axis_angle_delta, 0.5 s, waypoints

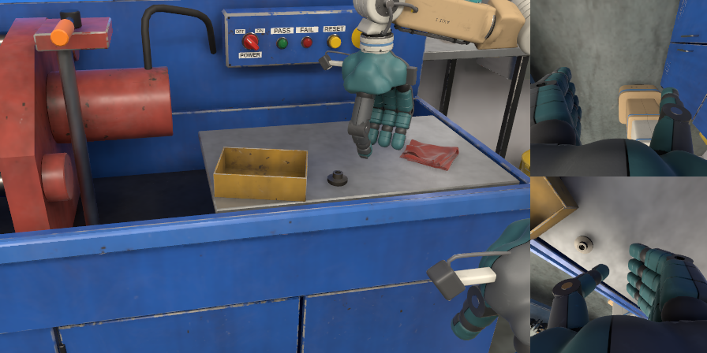R 566 -371 73, -5 2 -100, -70 -71 2, 35, tips 0 -32 180, 43 29 183, 14 29 183, -14 29 183, -43 29 183. L 660 242 87, 0 0 -100, 0 -100 0, 156, tips 0 97 180, 43 -93 183, 14 -93 183, -14 -93 183, -43 -93 183. Camera 968 537 495, -18 -87 -46, -98 20 1

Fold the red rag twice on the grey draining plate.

right position: 7.5 2.9 -1.5; rotation: -0.12 -0.30 0.95 10.1; gripper: 3.5; thumb: 0.0 0.0 0.0; index: 0.0 0.0 0.0; middle: 0.0 0.0 0.0; ring: 0.0 0.0 0.0; little: 0.0 0.0 0.0
left position: 0.0 0.1 0.0; rotation: -0.30 0.94 0.16 0.1
